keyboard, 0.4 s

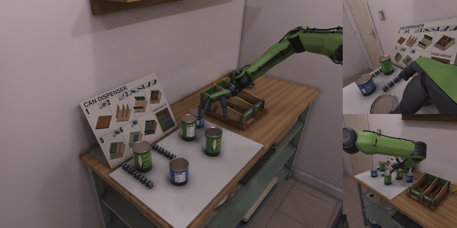R 166 579 927, -20 69 -69, -98 -8 20, 90, tips 15 -7 124, 23 97 127, 6 100 126, -10 40 66. Base. Camera 1541, -1 52 86, 100 2 0

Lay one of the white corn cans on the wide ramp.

> r3 s28 k5 e5 l2
